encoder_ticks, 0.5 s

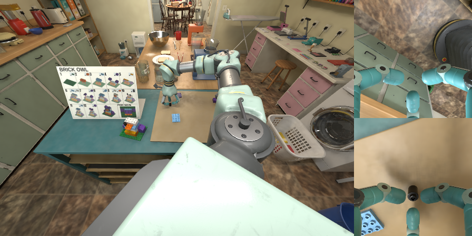R joints 85 72 -101 88 -117 87 -86, 448 -507 892, 0 0 -100, -21 -98 0, 23, tips 0 -19 132, 17 10 133, -17 10 133. L joints 123 79 -108 117 -122 125 -84, 360 425 1093, -1 0 -100, 21 -98 0, 27, tips 0 22 133, 18 -11 133, -18 -10 133. Torso joints 404. Base. Head -54 50. Camera 70 -62 1435, 38 -52 -77, -81 -59 0
3010,2866,897,3055,716,3042,1067,23,0,-19,132,17,10,133,-17,10,133,3449,2949,823,3382,662,3476,1095,27,0,22,133,18,-11,133,-18,-10,133,404,0,0,2048,1435,2617

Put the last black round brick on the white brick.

3001,2863,898,3050,718,3033,1070,23,0,-19,133,16,10,133,-17,10,133,3449,2949,823,3382,662,3476,1095,27,0,22,133,18,-10,133,-18,-11,132,404,0,0,2048,1435,2617
